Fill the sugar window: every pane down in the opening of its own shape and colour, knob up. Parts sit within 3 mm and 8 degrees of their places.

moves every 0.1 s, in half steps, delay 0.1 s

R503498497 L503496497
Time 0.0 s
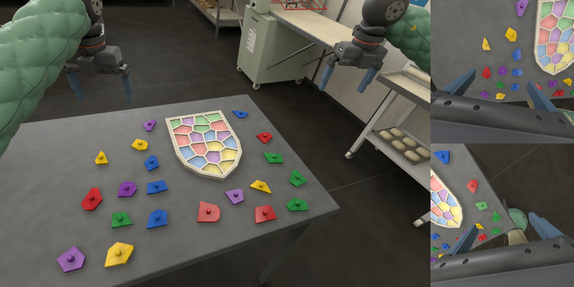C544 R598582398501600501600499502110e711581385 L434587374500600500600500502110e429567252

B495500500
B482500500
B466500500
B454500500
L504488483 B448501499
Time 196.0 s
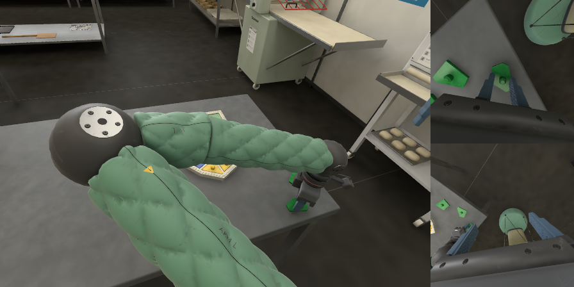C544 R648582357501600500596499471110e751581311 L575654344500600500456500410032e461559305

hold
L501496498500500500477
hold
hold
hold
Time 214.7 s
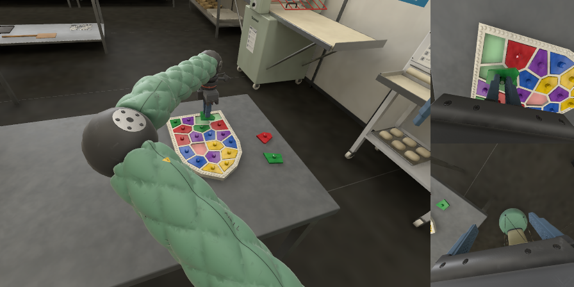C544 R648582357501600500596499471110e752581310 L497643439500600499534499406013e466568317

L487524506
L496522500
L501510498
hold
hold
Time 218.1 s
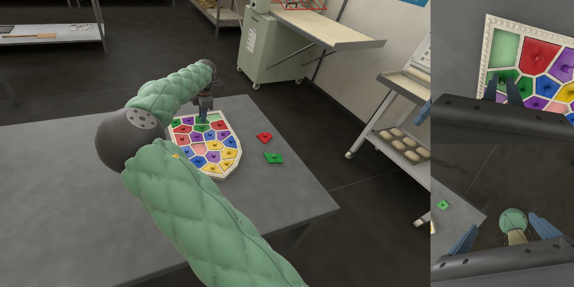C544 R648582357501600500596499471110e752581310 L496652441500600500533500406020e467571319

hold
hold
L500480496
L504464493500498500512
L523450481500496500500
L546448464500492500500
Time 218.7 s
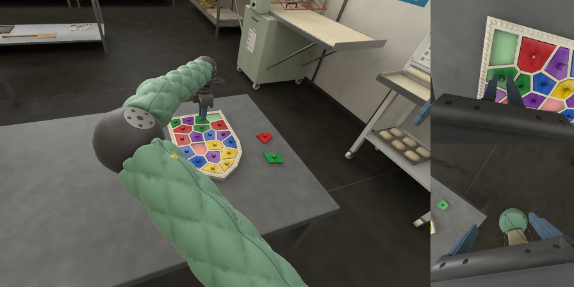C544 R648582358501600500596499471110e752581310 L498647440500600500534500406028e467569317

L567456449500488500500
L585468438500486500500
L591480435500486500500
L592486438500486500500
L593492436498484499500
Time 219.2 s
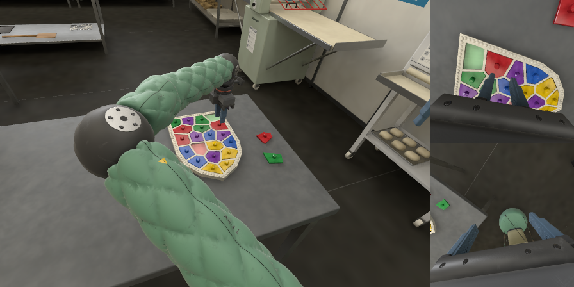C544 R648582357501600500596499471110e752581310 L518640426500600501545501411032e464564311

L594492434498484499500
L593496436498484499500
L592500438500484500500
L592506438500484500500
L588508436498486499500e523486520
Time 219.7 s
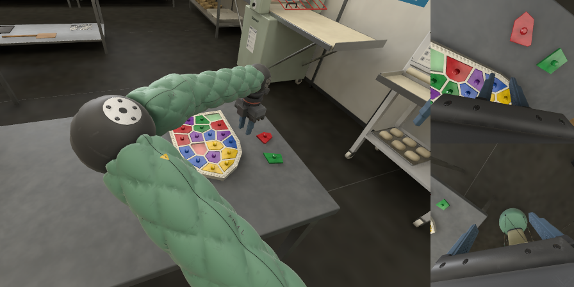C544 R648582357501600500596499471110e751581311 L542640410500600501558501418032e466558311

L588512436499486497500
L586516436499486497500
L578522441500486500500
L565526452500488500500
L544534468
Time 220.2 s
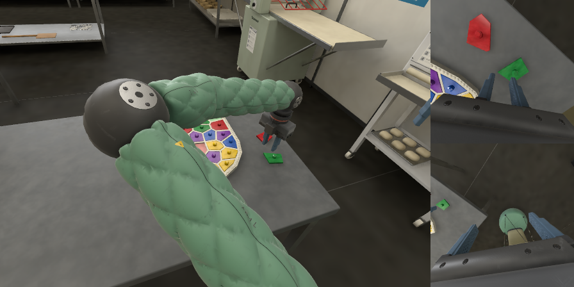C544 R648582357501600500596499471110e751581311 L562646395500600501567501426032e472553314

L524538482498496499500
L509534492
L503524495
L500512496
hold
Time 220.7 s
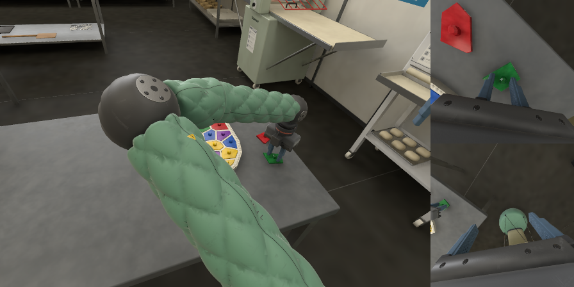C544 R648582358501600500596499471110e751581311 L565654393500600500569500427032e474554317

hold
hold
L501498498500500500477
hold
hold
hold
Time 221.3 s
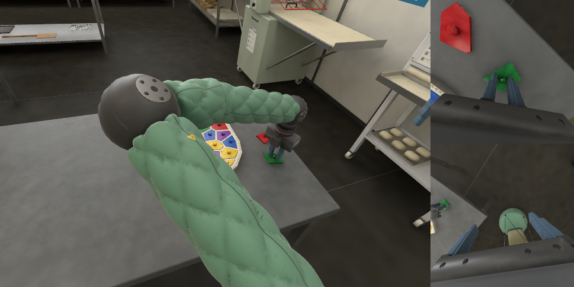C544 R648582357501600500596499471110e751581311 L565654393500600500569500427013e474554317

hold
L502498497500500500495
L502498497500500500504
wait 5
L502494497
L502490497
L501480498
L498472499
L489466507
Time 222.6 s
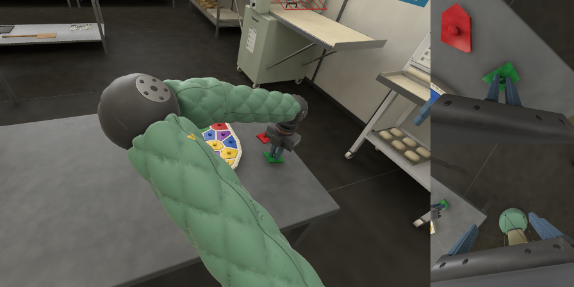C544 R648582358501600500596499471110e751581311 L566652393500600500569500427013e474553316

L477462519500496500500
L460460537500492500500
L441462554500488500500
L432468565502486501500
L428472569502486501500
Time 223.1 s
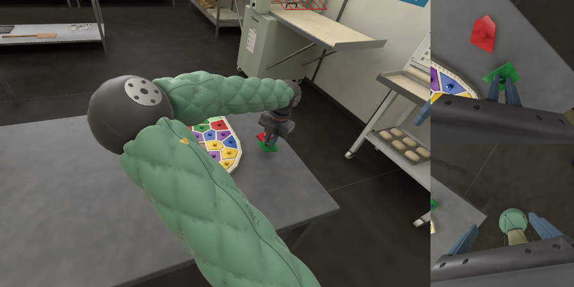C544 R648582357501600500596499471110e751581311 L555643402501600500573499432013e471554313

L428478569502486501500e506516517
L426480572502486501500
L423486573502486501500
L425490570502486501500
L425494570500486500500
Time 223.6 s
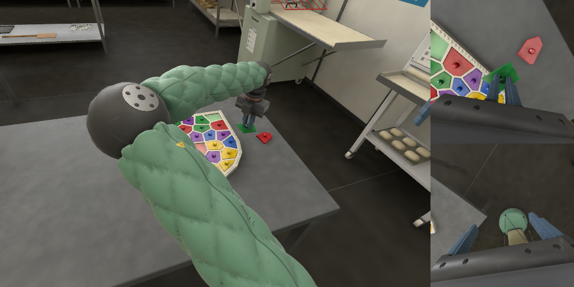C544 R648582357501600500596499471110e751581311 L536639422501600500581499442013e471557315

L425496570500486500500
L423500573501486503500
L424504571501486503500
L433510563502488501500
L442514552502490501500
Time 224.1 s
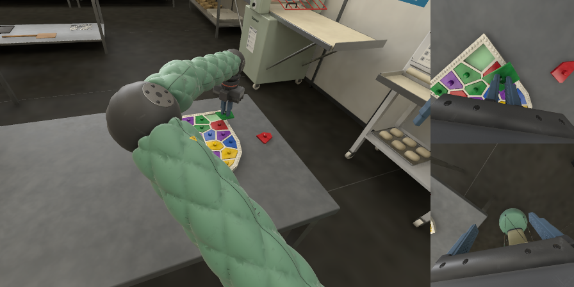C544 R648582358501600500596499471110e751581310 L516640441500600499588499452013e476560323

L458520536502492501500
L476524521
L491526508502498501500
L499520502
L502512497
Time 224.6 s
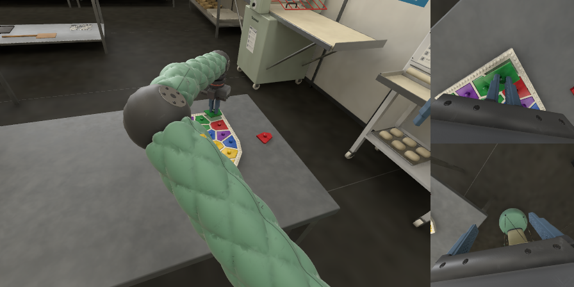C544 R648582357501600500596499471110e752581310 L508647448500600500590500456013e478563327

hold
hold
hold
L501496498
L503498499
L504500498
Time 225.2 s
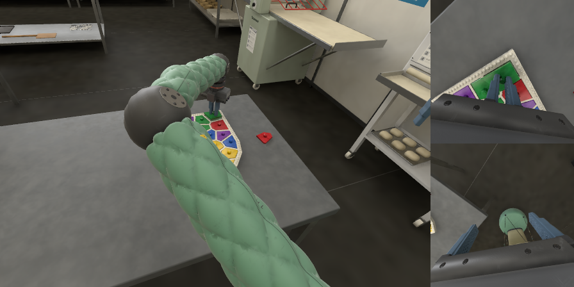C544 R648582357501600500596499471110e752581310 L508649448500600500590500456013e478564327

L502502497
L502502497
L500500496
L502498497
L502500497
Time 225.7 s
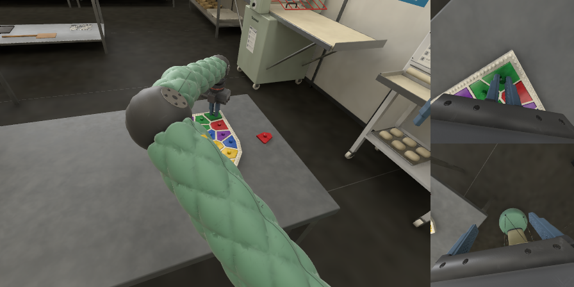C544 R648582357501600500596499471110e751581310 L508650448500600500590500456013e478564327

L502500497
L502496497
hold
L502492497
hold
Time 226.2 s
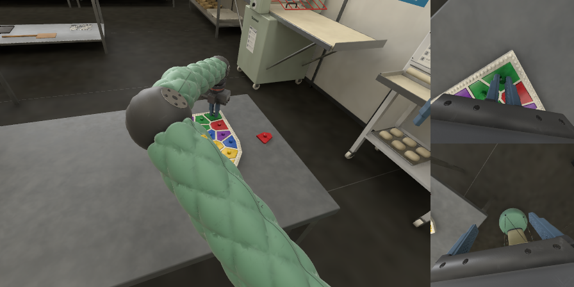C544 R648582357501600500596499471110e752581310 L508651448500600500590500457013e478564327

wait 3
L500496496
L499498497
L499502497
L500502496
L500500496
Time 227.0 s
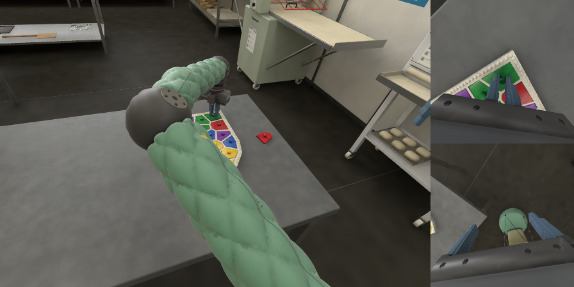C544 R648582357501600500596499471110e752581310 L508652448500600500590500456013e478565327

L502498497
L502498497
L502500497
hold
L502496497
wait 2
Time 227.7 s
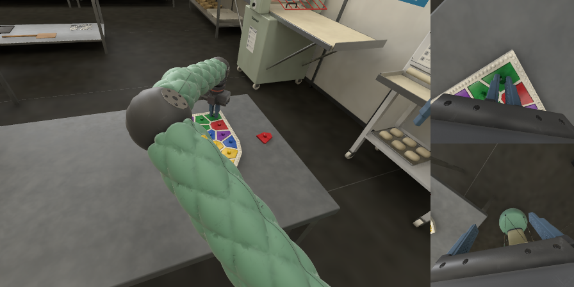C544 R648582357501600500596499471110e751581311 L508652448500600500590500456013e478565327

hold
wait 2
L499496497500500500514
L499496497500500500507
hold
hold
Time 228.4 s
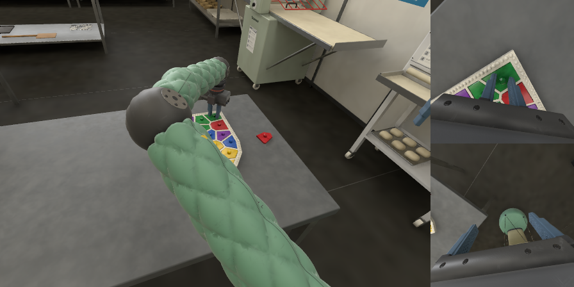C544 R648582357501600500596499471110e751581310 L508652448500600500590500456027e478565328

hold
hold
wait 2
L502482497
L503466495500498500512
L516452488502490501500
